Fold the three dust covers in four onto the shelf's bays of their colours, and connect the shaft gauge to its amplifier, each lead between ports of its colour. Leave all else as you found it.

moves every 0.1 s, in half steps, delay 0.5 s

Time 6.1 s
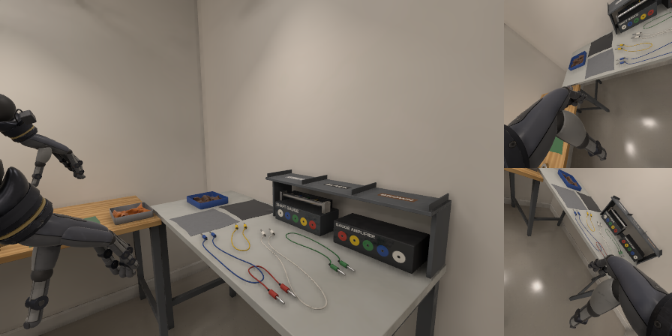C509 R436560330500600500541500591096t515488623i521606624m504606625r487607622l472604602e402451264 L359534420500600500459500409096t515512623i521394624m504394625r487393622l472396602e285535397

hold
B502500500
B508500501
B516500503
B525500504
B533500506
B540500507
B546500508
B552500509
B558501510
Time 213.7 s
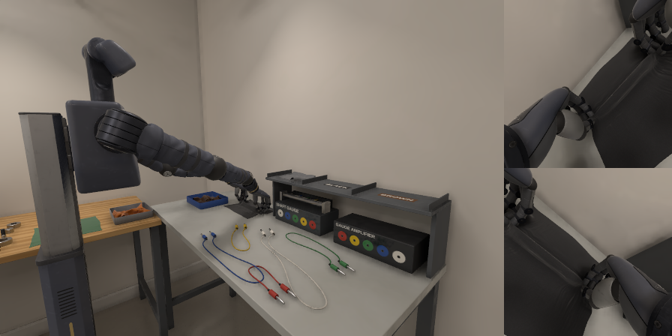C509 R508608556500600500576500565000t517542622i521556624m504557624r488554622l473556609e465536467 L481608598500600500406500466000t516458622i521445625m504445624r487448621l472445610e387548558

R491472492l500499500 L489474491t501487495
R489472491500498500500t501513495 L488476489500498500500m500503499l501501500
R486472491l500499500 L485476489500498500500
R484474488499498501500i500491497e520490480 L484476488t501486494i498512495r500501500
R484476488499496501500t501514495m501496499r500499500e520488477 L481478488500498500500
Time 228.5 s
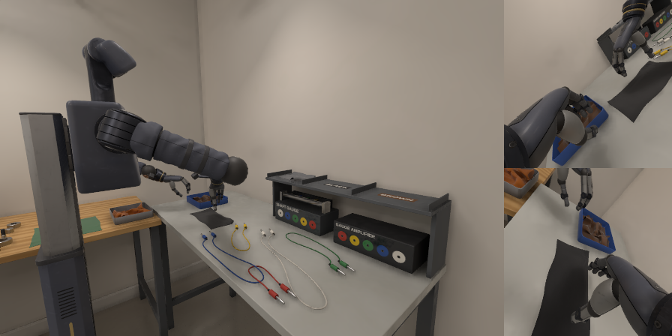C509 R450594536500600499470500595090t515494625i521599625m504599625r487600622l472598606e484535439 L401587573544590505413544478025t515473624i521433625m504433626r487433621l472430609e287522556

R488522505500480500500 L489506494499504496500
R494512502501488501500 L495504497
hold
R500500500500500500500
R500500500
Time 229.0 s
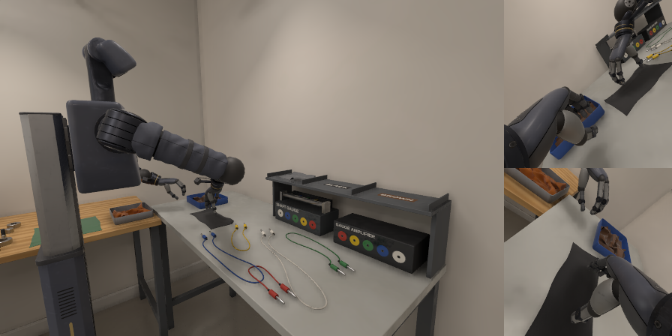C509 R445600538500600499447500585090t515494625i521599625m504599625r487600622l473598606e481536445 L396589571549587502415549481025t515473624i521433625m504433626r487433621l472430609e283523551

hold
R503506500
R501512499
R500516500
R500516500
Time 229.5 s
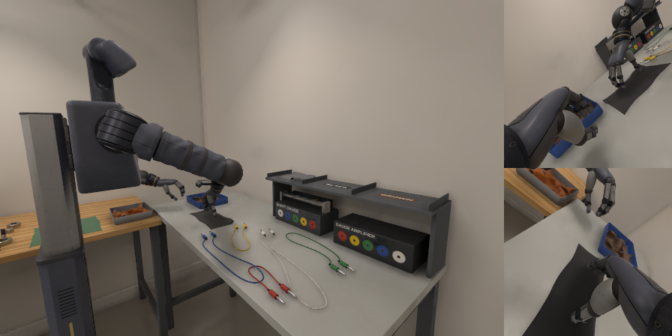C509 R444602538499600500442500582090t515494625i521599625m504599625r487600622l473598606e480537446 L395590571550587502415549482025t515473624i521433625m504433626r487433621l472430609e283523550

R500518500
R500518500
R500514500
R500510500
R499506499
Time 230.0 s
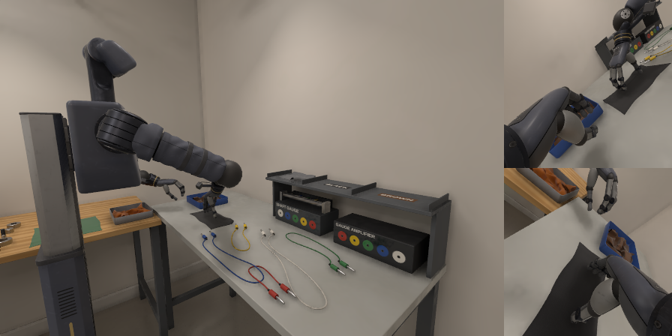C509 R444605539499600500442500582090t515494625i521599625m504599625r487600622l473598606e479539446 L395590571550587502415549482025t515473624i521433625m504433626r487433621l472430609e283523550

R499506499
L500500500
hold
Rt501501500m500501501
hold
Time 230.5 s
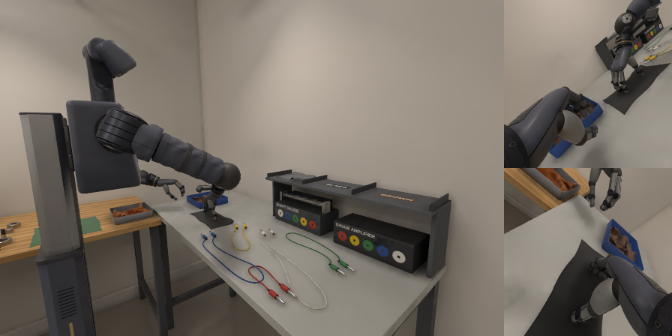C509 R444608539499600500443499582090t514494625i521599625m504599625r487600622l473598606e478540446 L395590571550587502415549482025t515473624i521433625m504433626r487433621l472430609e283523550

Rt501504500i500496500m500495501r500496500l500496502
Rt500512500i500488500m500488500r500488500l500489504
Rt500512500i500488500r500488500l500489503
Rt500511500i500489500m500488500r500488500l500490501
Rt500512500i500488500m500488500r500488500l500495500
Rt500512500i500495500m500489500r500495500l500495500
Ri500495500m500495500r500495500l500496500
Rt500504500m500497500
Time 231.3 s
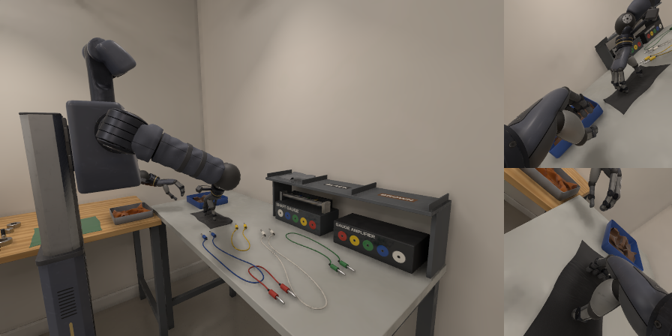C509 R444608539499600501443499582072t515502624i521588625m504590625r487590622l473588609e478540446 L395590571550587502415549482025t515473624i521433625m504433626r487433621l472430609e283523550

Rt500504500
Rt501503500i500498500m500499500r500494500l500495500
Rt501508499i500496499m500498500
Rt501511499i500494499m500497500r500495500l500496500
Ri500494500m500496500r500497500l500497500
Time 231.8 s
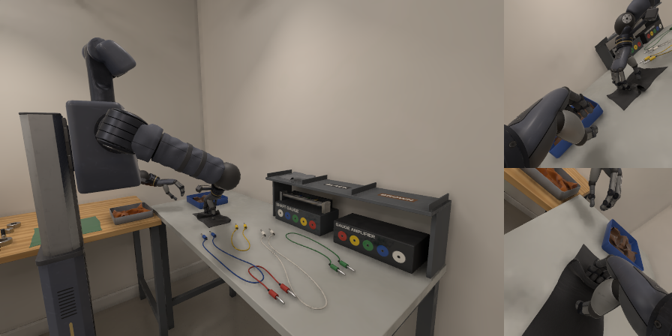C509 R444608539499600500443500582050t515513624i521578626m504578625r487578622l473580609e478540446 L395590570550587502415549482025t515473624i521433625m504433626r487433621l472430609e283523550

Rt500508499i500495500m500496500r500497500l500497500
Rt500506499i500495500m500495500r500496500l500496500
Rt500505499i500495499r500496500l500496500
Rt500505500i500495500m500496500r500496500l500496500
Rt500504500i500496500m500497500r500497500l500496500
Rt500504500i500497500m500497500r500497500l500497500
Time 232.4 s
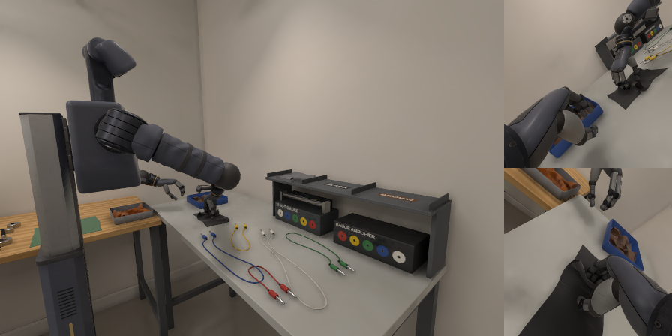C509 R444608539499600500443500582035t515523624i521572625m504575625r487572622l472574609e478540446 L395590571550587502415549482025t515473624i521433625m504433626r487433621l472430609e283523550

Rt500504499i500496499m500496500r500496500l500496500
Rt500504499m500496500r500496500
Rt501507498i500495499m500496499l500497500
Rt501512496i500493498m500495499r500498500
Rt501511497i500493499r500498500l500498500
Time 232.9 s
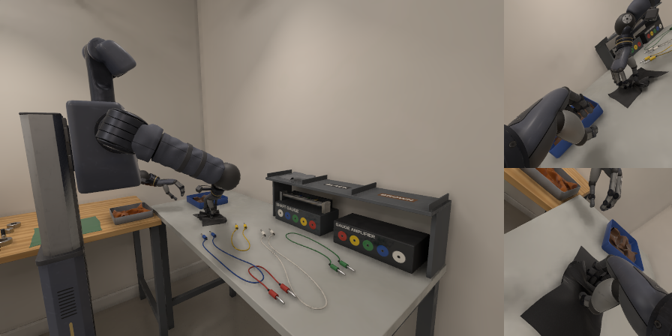C509 R444608539499600500443499582023t515530623i521566625m504569625r487566622l472568609e478540446 L395590571550587502415549482025t515473624i521433625m504433626r487433621l472430609e283523550

Rm500497500r500498500l500498500
Rt500505499i499495499m500497500r500498500l500497500
Rt500506499i499494499m500497500r500497500l500497500
Rt501507498m500497500r500497500l500497500
Rt501508497i500493498m500496499r500497500l500497500
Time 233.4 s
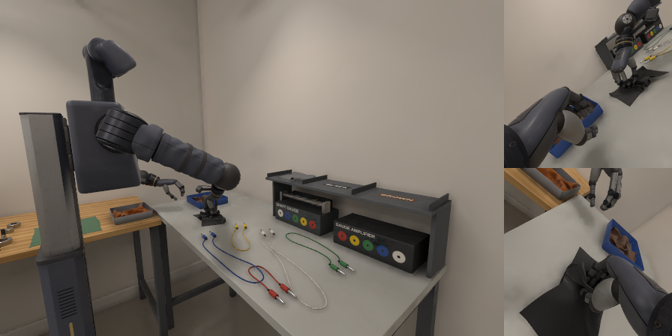C509 R444608539499600500443500582005t516540620i521559623m504562623r487561622l472563609e478541446 L395590571550587502415549482025t515473624i521433625m504433626r487433621l472430609e283523550

R501500499t501509497i500492498m500496499r500497500
R501494499l501498500
R500492500t501509497m501496500r500498500
Rt501510496i500491497m501496499r500498500l500498500
Rr500498500l500498500
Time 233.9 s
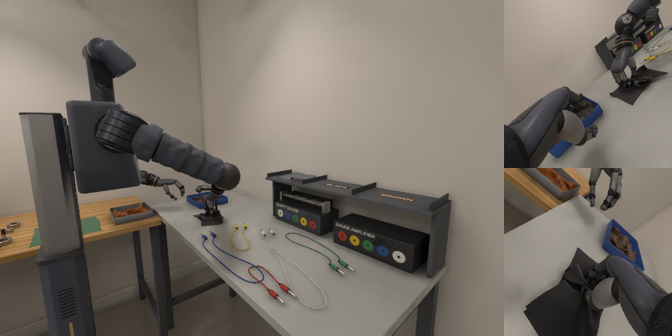C509 R444608539499600500443500582001t516542621i520557624m504559624r487557622l472559609e478540446 L395590571550587502415549482025t515473624i521433625m504433626r487433621l472430609e283523550

Rt501511496i500490497m500496499r500498499
hold
Rr500498500l500499500
Rt500513495i499490496m500495498r500498500l500498500
hold
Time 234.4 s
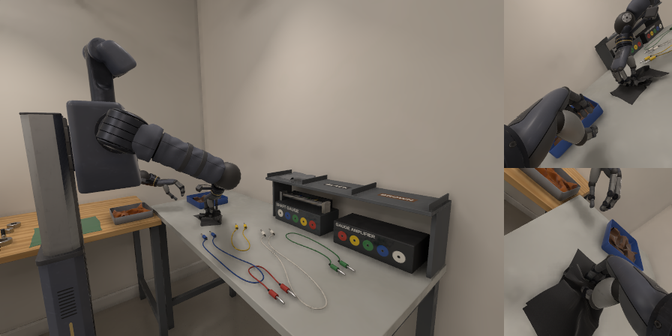C509 R444607539499600500443500582000t516542621i521557625m504557624r487554622l472556609e478540446 L395590571550587502415549482025t515473624i521433625m504433626r487433621l472430609e283523550

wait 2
R501490499
R501480499
R503472500i499489496
R501472499
R500468500
R499466501r501498500e510478502
R499468501m500495498e510476502
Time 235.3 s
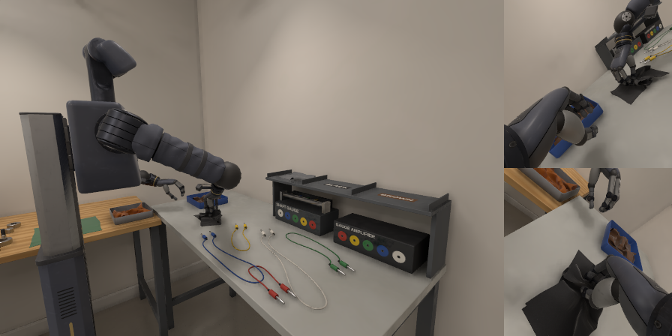C509 R444605539499600500443500582000t517541622i522556625m504556625r487552622l472553609e479539446 L395590571550587502415549482025t515473624i521433625m504433626r487433621l472430609e283523550

R499472499
R500474500
R500476500
R499486499
hold
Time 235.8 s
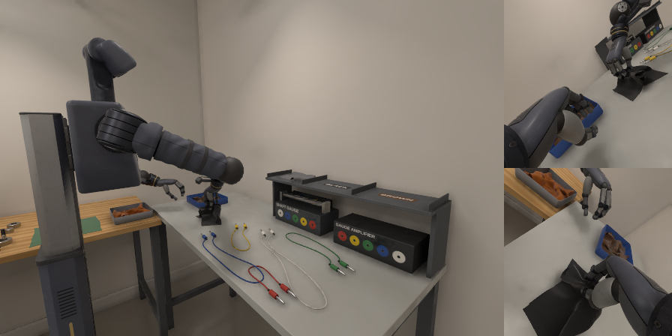C509 R444597539500600500443500582000t517541622i522556625m504556625r488552622l472553609e482534446 L395590571550587502415549482025t515473624i521433625m504433626r487433621l472430609e283523550

R500500500
hold
hold
hold
hold
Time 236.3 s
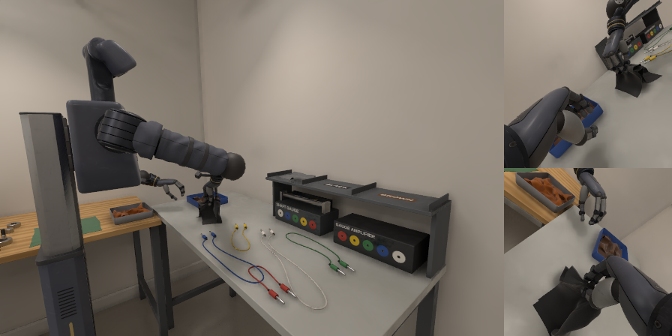C509 R444592539499600500443500582000t517541622i522556625m504556625r488551622l472553609e483532446 L395590571550587502415549482025t515473624i521433625m504433626r487433621l472430609e283523550

R499490499
R500482497
R501474499
R501470499
R501468499
R501468499
R503468497500502500500
R504468496500504500500
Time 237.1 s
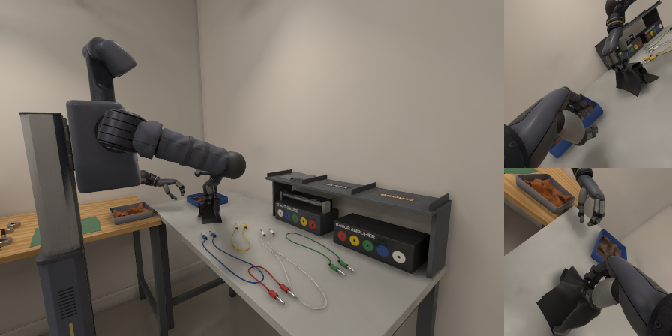C509 R444589539499600500443500582000t517541622i522556625m504556625r488551622l472553609e483530446 L395590571550587502415549482025t515473624i521433625m504433626r487433621l472430609e283523550

R506468495500506500500
R509468495500508500500
R512470495500508500500
R513472494500508500500
R515476492500508500500e510478491
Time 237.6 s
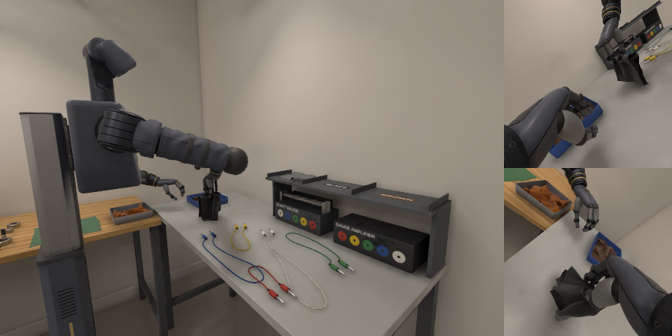C509 R445580538499600500444500583000t517541622i522556625m504556625r488551622l472553609e485526445 L395590571550587502415549482025t515473624i521433625m504433626r487433621l472430609e283523550

R513480494500506500500
R507488496
R501496499
hold
hold
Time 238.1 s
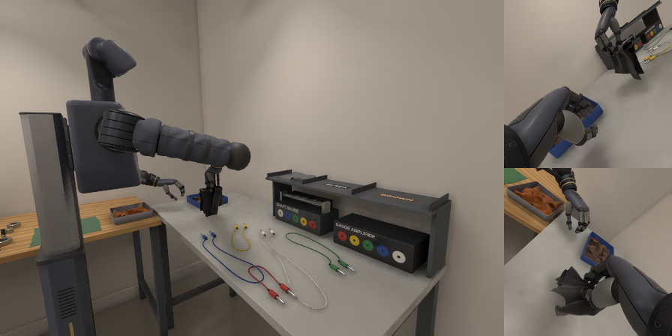C509 R448573536500600500450500587000t517541622i522556625m504556625r488551622l472553609e488522442 L395590571550587502415549482025t515473624i521433625m504433626r487433621l472430609e283523550

hold
hold
hold
hold
hold
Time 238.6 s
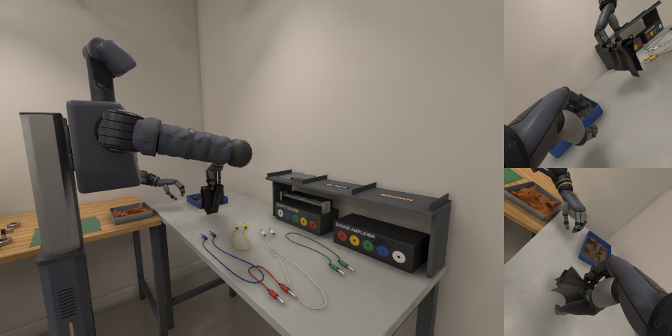C509 R449571536500600500451500587000t517541622i522556625m504556625r488551622l472553609e489521441 L395590571550587502415549482025t515473624i521433625m504433626r487433621l472430609e283523550

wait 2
B503500500
B514500500
B528500500
L507504505500500500500 B538500499
L508504506 B539500498
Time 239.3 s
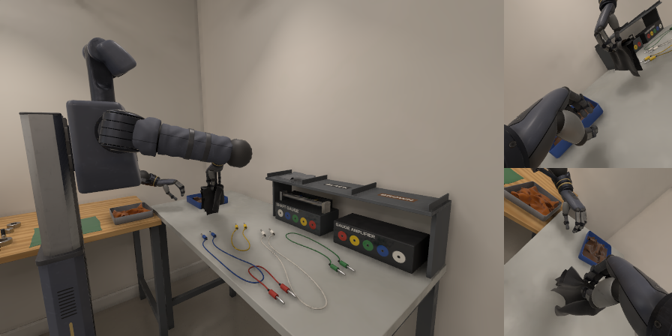C509 R449571536500600500451500587000t517541622i522556625m504556625r488551622l472553609e489521441 L395590571550587502415549482025t515473624i521433625m504433626r487433621l472430609e283523550

B529500498
hold
L489494491
hold
hold
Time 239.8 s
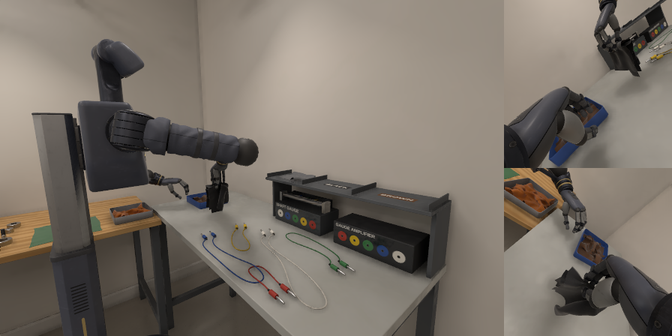C509 R458571544500600500451500587000t517541622i522556625m504556625r488551622l472553609e500521450 L405590578550586502415550481025t515473624i521433625m504433626r487433621l472430609e294523558

hold
hold
hold
hold
hold
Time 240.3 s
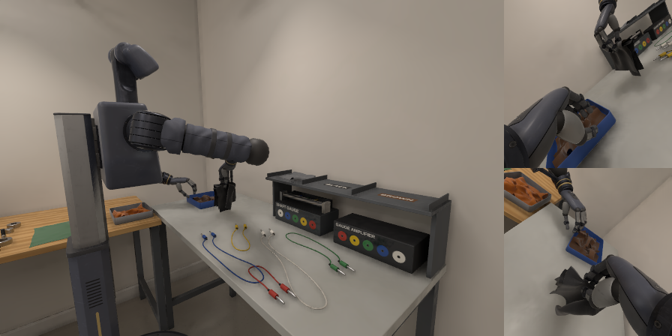C509 R462570545500600500451500587000t517541622i522556625m504556625r488551622l472553609e502521451 L408589580551586502415550482025t515473624i521433625m504433626r487433621l472430609e297523560

hold
hold
hold
hold
R508490488500506500500
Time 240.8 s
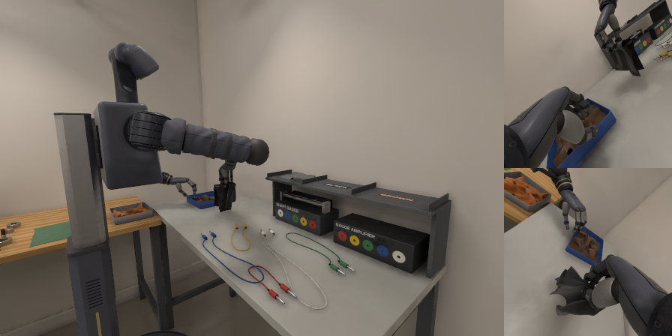C509 R463571546500600500451500587000t517541622i522556625m504556625r488551622l472553609e503521452 L409590581550586502415550482025t515473624i521433625m504433626r487433621l472430609e296523560

R518484476500512500500
R523478469500516500500
R523476469500518500500
R525474467500518500500
R525476467500518500500
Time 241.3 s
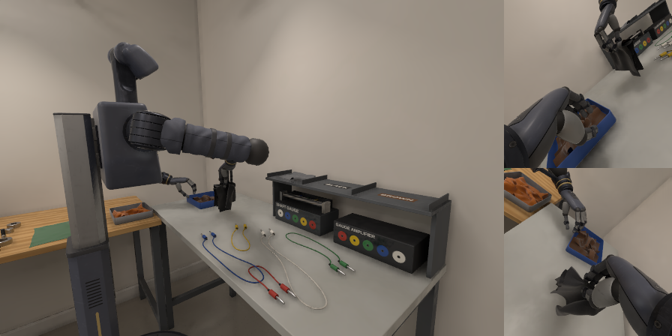C509 R463571546499600500451500587000t517541622i522556625m504556625r488551622l472553609e503520451 L409590581550586502415550482025t515473624i521433625m504433626r487433621l472430609e296523560

R530478465500518500500
R534480459499520499500t501514495
R535480458499522499500
R532480458500522500500e508480452
R532480458500520500500m501494498l500499500
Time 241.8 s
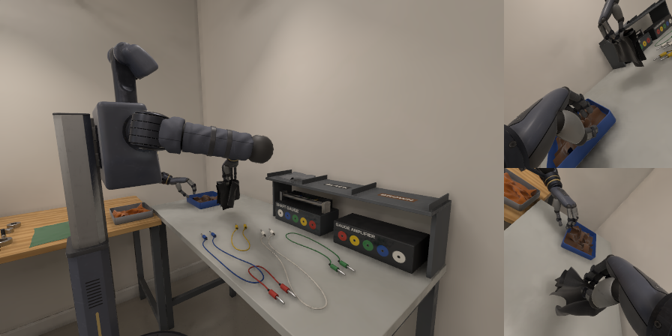C509 R469565538499600500466500594000t516541622i522556625m504556625r488551622l472553609e507517440 L409590581550586502415550482025t515473624i521433625m504433626r487433621l472430609e296523560

R535480458500520500500
R538480458500522500500i498488496
R539482457499522501500r500498499
R541482456499522501500t501515494
R542480454500522500500l500499500
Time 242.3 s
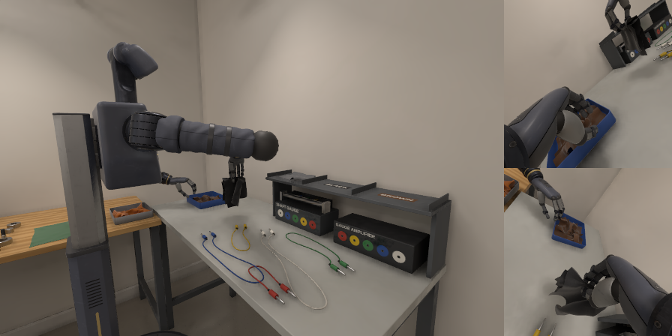C509 R478559528500600501484499599000t516541622i522556625m504556625r488551622l472553609e509513427 L409590581550586502415550482025t515473624i521433625m504433626r487433621l472430609e296523560

R547478453499522499500
R550478453499522499500i500488495m500494497
R552480454500522500500
R552482454500522500500e489482448
R552482456500522500500
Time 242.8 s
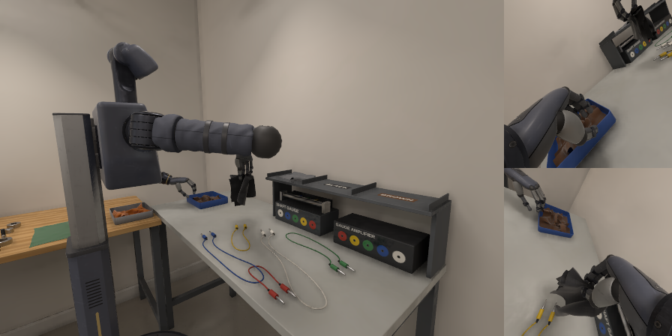C509 R488554516500600501505499600000t516541623i520556626m504555625r488551622l472552609e509510413 L409590581550586502415550482025t515473624i521433625m504433626r487433621l472430609e296523560

R553484458500522500500
R551490458499524501500
R549492459497524500500
R548492457499522499500
R547494453500522500500
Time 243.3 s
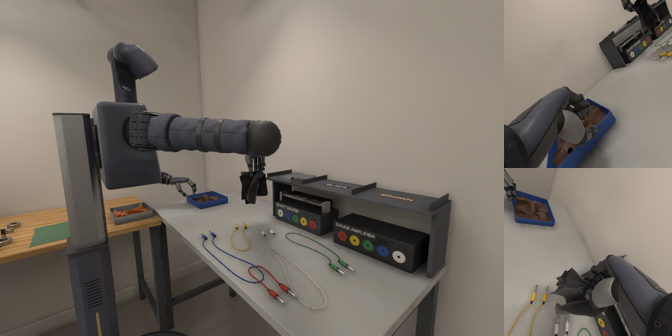C509 R502549503500600501525499597000t516541623i522556626m504555625r488550622l472551609e506506399 L409590581550586502415550482025t515473624i521433625m504433626r487433621l472430609e297523560

R544496453499522501500
R542498454497520503500
R544498456497520503500
R548498457496520501500
R548498457496518501500
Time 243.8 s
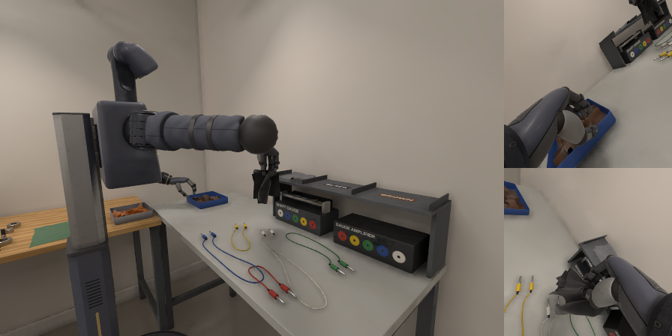C509 R515546492500600500545500589000t516541623i522556626m504555625r488550622l472551609e503505389 L409590581550586502415550482025t515473624i521433625m504433626r487433621l472430609e297523560

R546498459499518501500
R544498459499518501500
R542498460499518501500
R541498461497518503500
R542498463497518503500
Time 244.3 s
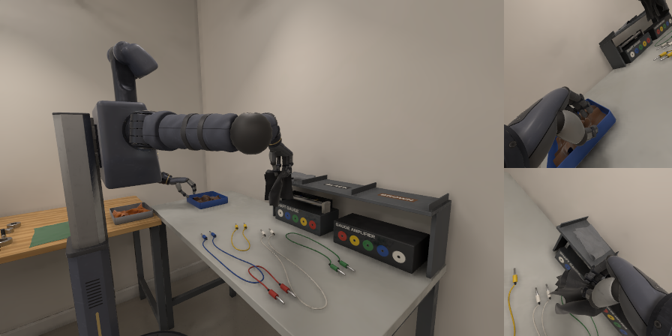C509 R527546480498600498561503579000t516541623i522556626m504555625r488550622l472551609e499504382 L409590581550586502415550482025t515473624i521433625m504433626r487433621l472430609e297523560

R540496464497516500500
R539496463497516500500
R538498464499514501500
R533500468499514501500e498492494
R530500471499514501500
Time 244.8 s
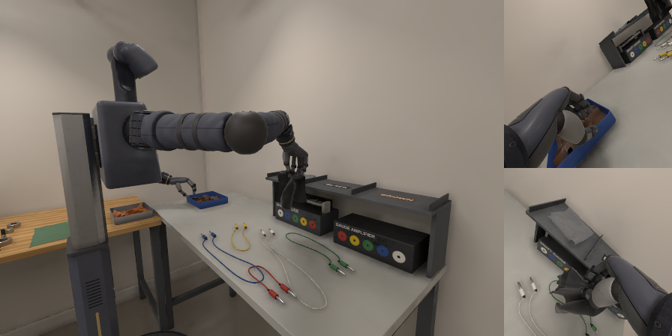C509 R539545469495600497573506568000t516541623i522556626m504555625r488550622l472551609e497504378 L409590581550586502415550482025t515473624i521433625m504433626r487433621l472430609e297523560

R527498473499512501500
R517500483
R507500493499502499500
hold
R499500501
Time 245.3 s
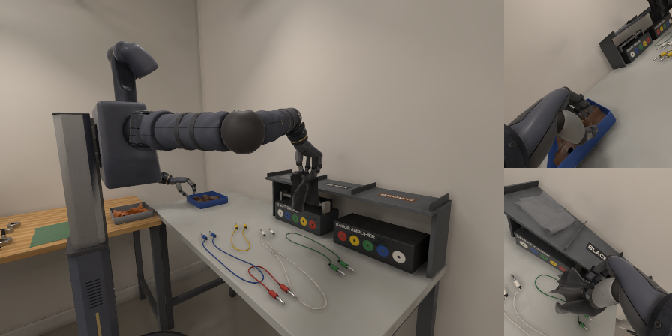C509 R549545460493600496582508557000t516541623i522556626m504555625r488550622l472551609e496503376 L409590581550586502415550482025t515473624i521433625m504433626r487433621l472430609e297523560

hold
hold
hold
hold
hold
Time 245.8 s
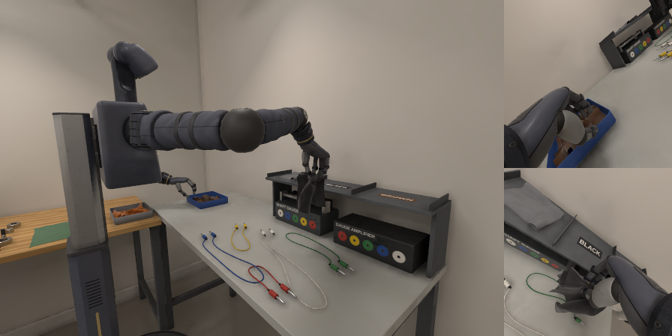C509 R552545457493600495584508553000t516541623i522556626m504555625r488550622l472551609e496503376 L409590581550586502415550482025t515473624i521433625m504433626r487433621l472430609e297523560

R507504505498500504500
R515510511495500510500
R519512515494498511500
R522512515492498509500
R520510514492498509500
R517508517492498512500
R520510517492498512500
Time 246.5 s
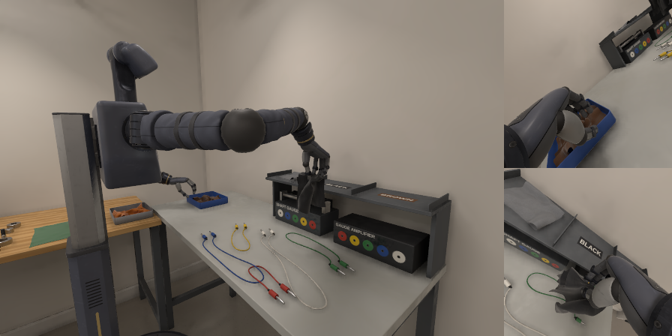C509 R553545457491599494584511553000t516541623i522556626m504555625r488550622l472551609e496503377 L409590581550586502415550482025t515473624i521433625m504433626r487433621l472430609e297523560

R523512517492498512500
R524510518494498508500
R526508520496498504500
R526506520
R524506518e510492529
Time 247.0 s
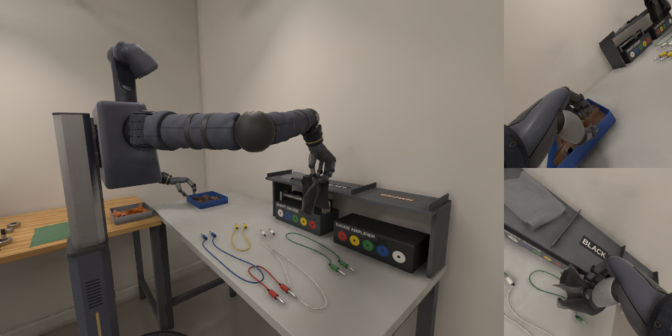C509 R558549462480597486581525553000t516541623i522556626m504555625r488550622l472551609e503504389 L409590581550586502415550482025t515473624i521433625m504433626r487433621l472430609e297523560

R526504520501500499500e508494530
R529502520503500497500
R528504523
R527506521500500497500
R526502523502500496500
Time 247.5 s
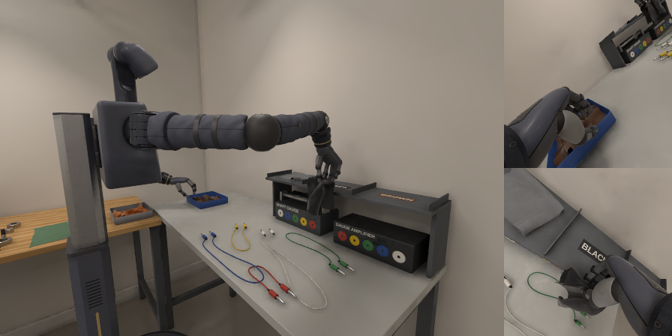C509 R565551467475595483579530554000t516541623i522556626m504555625r488550622l472551609e507504400 L409590581550586502415550482025t515473624i521433625m504433626r487433621l472430609e296523560

R526502523503500495500
R526502520505500493500
R527504519505500490500
R526502517506502489500
R523500520508500491500
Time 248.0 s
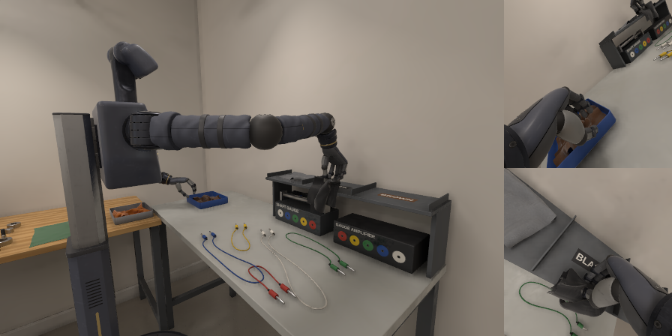C509 R572552473477596484579528554000t516541623i522556626m504555625r488550622l472551609e509504409 L409590581550586502415550482025t515473624i521433625m504433626r487433621l472430609e296523560

R523500517506500492500
R522504518505500490500
R520504517506500489500
R520502517508500491500
R520500514506500492500
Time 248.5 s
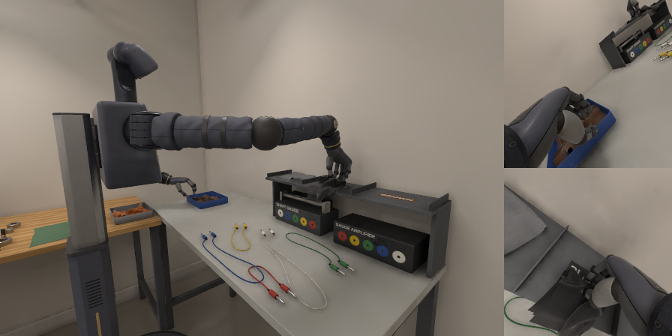C509 R579552478484598489581519555000t516541623i522556626m504555625r488550622l472551609e510505415 L409590581550586502415550482025t515473624i521433625m504433626r487433621l472430609e296523560

R519500515506500492500
R519502515505500490500
R519504515505500490500
R518502514506500492500
R518502511505500493500
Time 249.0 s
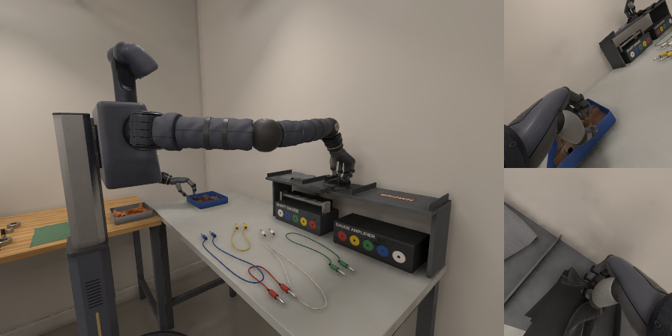C509 R585553483492600495582509556000t516541623i522556626m504555625r488550622l472551609e510506419 L409590581550586502415550482025t515473624i521433625m504433626r487433621l472430609e296523560

R511502506
hold
hold
R500500500
hold
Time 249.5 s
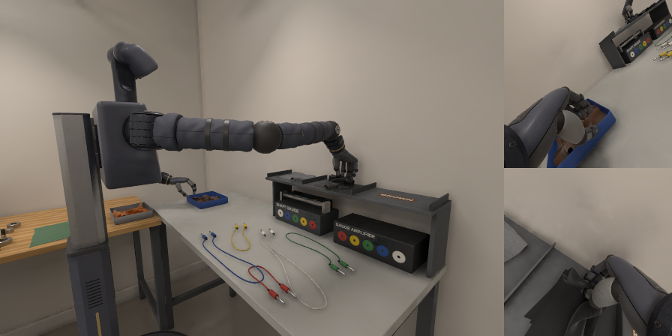C509 R591554487500600500583501556000t516541623i522556626m504555625r488550622l472551609e510508422 L409590581550586502415550482025t515473624i521433625m504433626r487433621l472430609e296523560

hold
R499500499
Rt501508497i499494497m500499498r499504500l499505501
R497500497t500495500i499504499m500507499r500511500l499509501
R497500497t499486502i500511500m500512500r500514500l500516500
R497500497t499483502i500512500m500512500r501509499l501515499
R497502500m500507501r500509500l501509499
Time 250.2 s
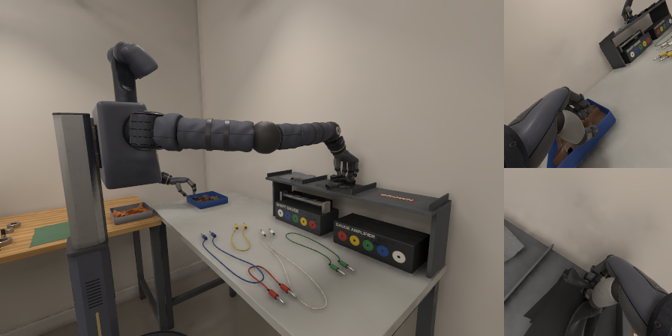C509 R591554487500600500583500556000t516541623i522556626m504555625r488550622l472551609e510508423 L409590581550586502415550482025t515473624i521433625m504433626r487433621l472430609e296523560

R497502500t500495500l501504500
Rt500499500
Rr500501500l500501500
hold
hold
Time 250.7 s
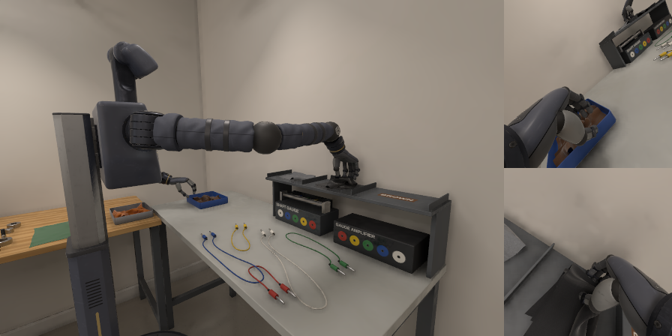C509 R590554487500600500583500556027t515526624i521568625m504568625r488565621l472569609e510508421 L409590581550586502415550482025t515473624i521433625m504433626r487433621l472430609e296523560

R499490501
R499478501
R499470499e500478494
R499470496e500480494
R496470496
R493470495
R492472491
